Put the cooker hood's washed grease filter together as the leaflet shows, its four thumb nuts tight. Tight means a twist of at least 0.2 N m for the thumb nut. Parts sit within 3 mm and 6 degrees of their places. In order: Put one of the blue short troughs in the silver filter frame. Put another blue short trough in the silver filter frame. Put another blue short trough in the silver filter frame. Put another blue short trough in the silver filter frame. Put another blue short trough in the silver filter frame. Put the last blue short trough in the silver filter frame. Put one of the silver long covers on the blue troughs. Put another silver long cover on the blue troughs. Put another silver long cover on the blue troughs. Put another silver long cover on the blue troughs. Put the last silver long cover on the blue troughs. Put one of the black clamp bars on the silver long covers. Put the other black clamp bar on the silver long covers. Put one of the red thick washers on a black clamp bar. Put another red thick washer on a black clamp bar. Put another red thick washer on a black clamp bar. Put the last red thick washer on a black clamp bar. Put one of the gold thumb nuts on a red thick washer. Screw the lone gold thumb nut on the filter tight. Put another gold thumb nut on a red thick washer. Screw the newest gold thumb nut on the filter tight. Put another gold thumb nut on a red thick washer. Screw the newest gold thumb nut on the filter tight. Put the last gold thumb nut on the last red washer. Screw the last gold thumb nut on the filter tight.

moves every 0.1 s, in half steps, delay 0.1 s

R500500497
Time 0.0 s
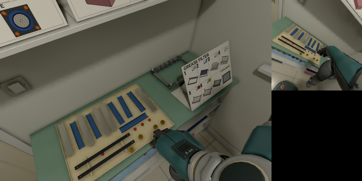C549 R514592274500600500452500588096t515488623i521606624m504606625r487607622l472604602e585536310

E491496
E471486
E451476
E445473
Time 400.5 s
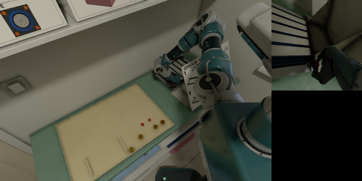C549 R551685421500600500600500499005t518532607i518560608m507545565r490542558l479541553e573573402

hold
hold
hold
R500500498
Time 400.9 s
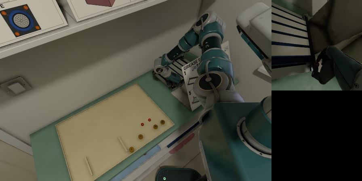C549 R551685421500600500600500499005t518532607i518560608m507545565r490542558l479541553e573573402

R500504500
R500508500
R500508500
R500504498
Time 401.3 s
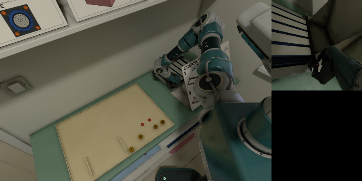C549 R551686421501600500600499499005t518532607i518560608m507545565r490542558l479541553e572574402

R500502498
hold
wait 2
Rt500502499i501498499
Rt499500500i500499500
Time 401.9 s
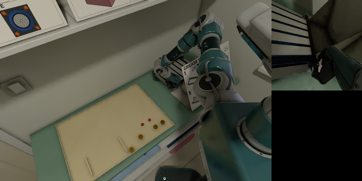C549 R551687421501600500600499499005t518533607i518560608m507545565r490542558l479541553e571574402

Rt500499500i500501500
Rt500498500i499502500
Rt501497500i500503500
Rt500496500i499505500m500499503r500500502l500500502
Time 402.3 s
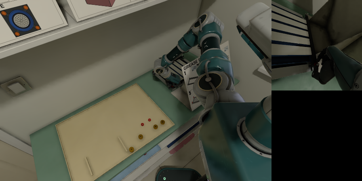C549 R551687422500600500600500499006t517532607i518560608m507545565r490542558l479541553e571574402

Rt500498500m500499506r500500503l500499504
Rm500499507r500498506
Rm499500506l500500503
Rr500500502l500500502
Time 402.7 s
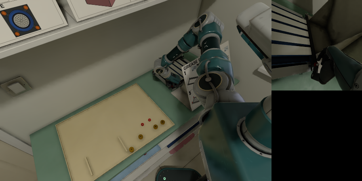C549 R551687422500600500600500499011t518528607i517565608m507544570r490542561l478540556e571574402

Rm500500502r500500502
R500498498r500500502l500500501
Rm500500501l501500501
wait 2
R502492498l500499501
R502486498
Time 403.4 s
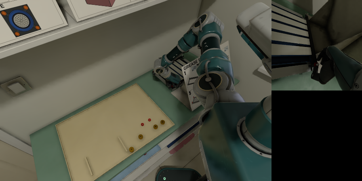C549 R551687422500600500600500499011t518529607i517566608m506543574r490541565l479540559e571574402

R500478498
R496472498
R492468498
R490468498
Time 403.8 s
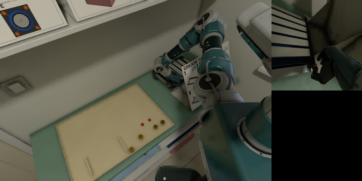C549 R551683422500600500600500499011t518529607i517566608m506543574r490541566l478539559e574572401

R492476498
R496486498e508504500
R496494498
R498498498
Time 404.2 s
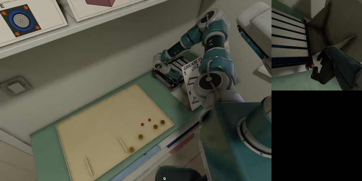C549 R549678422501600500600499499011t518529607i517566608m506543574r490541566l478539559e576571400

hold
hold
R484496496502498500500t500497500i500502500
R464494495502494500500i500503500
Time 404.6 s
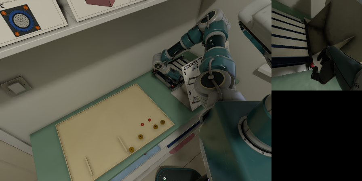C549 R549678422500600500600500499011t518529607i517566608m506543574r490541566l478539559e577571401

R440492487500488502500
R424490483500484502500i500501499
R426492479500478500500
R438494477500472500500
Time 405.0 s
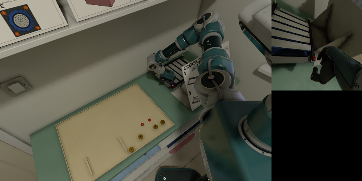C549 R538676420499600501600500507015t518526607i517568608m506544574r490541566l478539559e571574402

R450498473500468500500
R455502471500466500500
R459504471500464500500
R459502471500464500500
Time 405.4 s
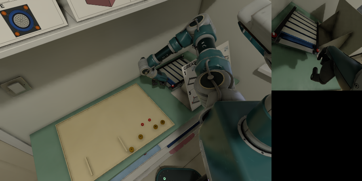C549 R526676415500600500596500529015t518526607i517568607m506544574r490541566l478539559e565577403

R457502469500464500500
R457502469500466500500
R457502469500466502500
R459500467500464502500
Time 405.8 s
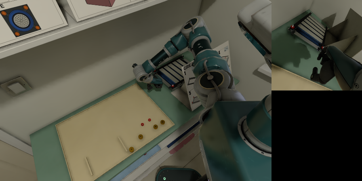C549 R517677409500600500585500553015t518526607i517568607m506544574r490541566l478539559e559579404

R465502461500464500500
R471504456502466500500
R479504450500466500500
R485504446500466500500
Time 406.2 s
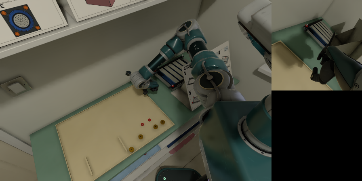C549 R509677401500600500568500573015t518526607i517568607m506544574r490541566l478539559e554582404

R489506444500466502500
R491506444500464502500
R493504444500464500500
R493504444500466500500
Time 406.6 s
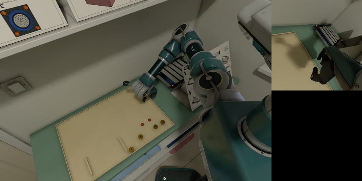C549 R505678390499600500547500588015t518526607i517568607m506544574r490541566l478539559e550585404

R491504444500466500500
R491506444500466500500
R489508444500464500500
R487508444500464500500
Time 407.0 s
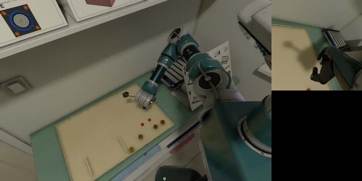C549 R503680379500600500523500597015t518526607i517568607m506544574r490541566l478539559e546589403

R489506444500466500500
R489506442500466502500
R489506442500466502500e468518493
R491508442500466500500
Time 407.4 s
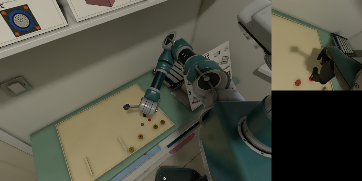C549 R500681367500600500497500600015t518526607i517568607m506544574r490541566l478539559e539594402

R489520446500472500500
R489532450500480500500
R491534462500488500500
R494528476
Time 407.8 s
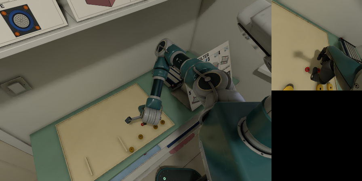C549 R498686356500600500476500597015t518526607i517568607m506544574r490541566l478539559e530600399

R500516488
hold
hold
hold
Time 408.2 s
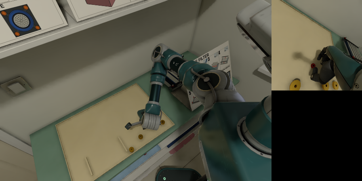C549 R497690353500600500474500597015t518526607i517568607m506544574r490541566l478539559e527604396

hold
hold
R500506498
R502514496
R504520494
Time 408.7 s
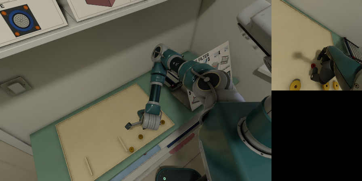C549 R496691353499600500474500597015t518526607i517568607m506544574r490541566l478539559e527604396

R504520496
R502518498
R502514498
R502508498
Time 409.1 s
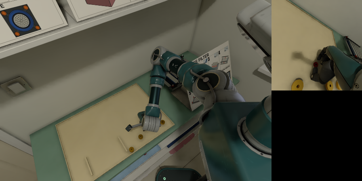C549 R497695353500600500474500597015t518526607i517568607m506544574r490541566l478539559e526607395

R502504498
hold
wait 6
R504500500
R504502500
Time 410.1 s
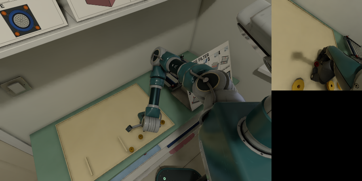C549 R497696352500600500474500597015t518526607i517568607m506544574r490541566l478539559e525607395

R502504498
hold
R502502498
R502502498t499499500
hold
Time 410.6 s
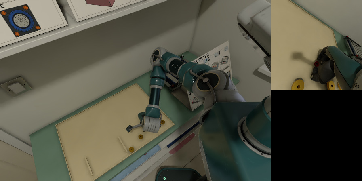C549 R497696353499600500474500597015t517525606i517568607m506544574r490541566l478539559e525607395

Ri499501501
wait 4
Rt501505500i500496501
hold
hold
Rt500502500i500496500
R502500496i500496500
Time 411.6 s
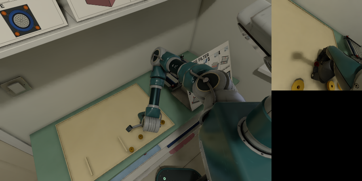C549 R497696353499600500474500597010t517529606i518565607m506543574r490541566l478539559e525607395

Rt500502500i500496500
Rt500503500i500496501
Rt500503500i500496501
Rt500499500i500500501
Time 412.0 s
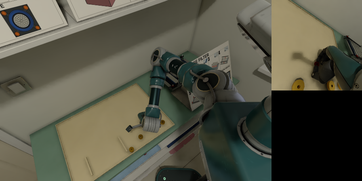C549 R497696353499600500474500597005t517532606i518561607m506543574r490541566l478539559e525607395

Rt500501499i500498499m500500499r500500499l501500499
Rt501503498i501497498m500500497r500500497l501500497
R502498498t501504498i501496498
R502498498m500500497r500500497l501500497
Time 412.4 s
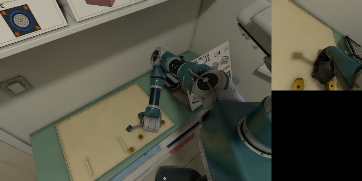C549 R497696353499600500474500597004t517532606i518560607m506543573r490541564l479539558e525607395

Rm500500497r500500497l501500498
Rm500500497l500500498
R504496500m500500497r500500497l500501498
R504494500
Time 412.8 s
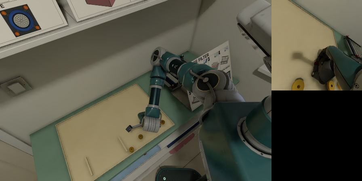C549 R497696353500600500474500597004t518533606i518560608m506544569r490540561l479539555e525607395

R502490498m500500497r500501498l500501498
R500488498
R500484498
R502482498m500501499r500501499l500501499
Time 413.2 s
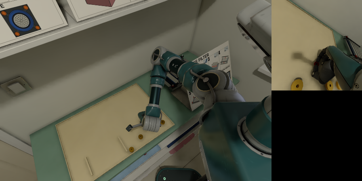C549 R497694353500600500474500597004t518533606i518560608m506544566r490541558l479540553e526606395

R502484498
R502492498
hold
hold
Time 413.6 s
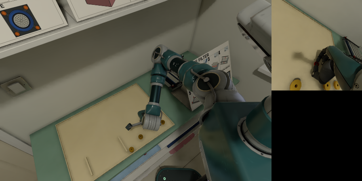C549 R497691353499600500474500597005t518533606i518560608m506544565r490542558l478541552e527605396

R502494498
R502482498e502480502
R502468498e502464502
R502462498e502458500
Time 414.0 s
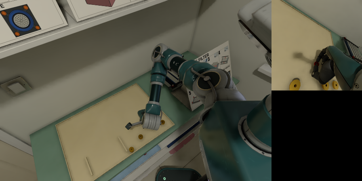C549 R497689353500600500474500597005t518533606i518560608m506544565r490542558l478541552e527604396

R502468498e502464500
R502482498
hold
hold
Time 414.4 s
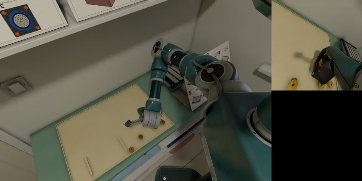C549 R497684353500600500474500597005t518533606i518560608m506545565r490542558l478541552e527597396

hold
hold
R498496512
R493492530500502500500
R485490552500504500500
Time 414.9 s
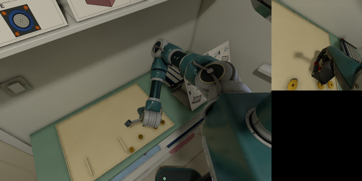C549 R497683354500600500474500597005t518533606i518560608m506545565r490542558l478541552e527596397

R479488566
R475486574500504500500
R477486578
R477486578500504502500
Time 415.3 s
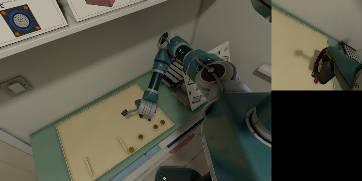C549 R493681367500600500477500597005t518533606i518560608m506545565r490542558l478541552e535589401

R479488578502504502500
R479488576502504500500
R479486576
R477486578500504500500
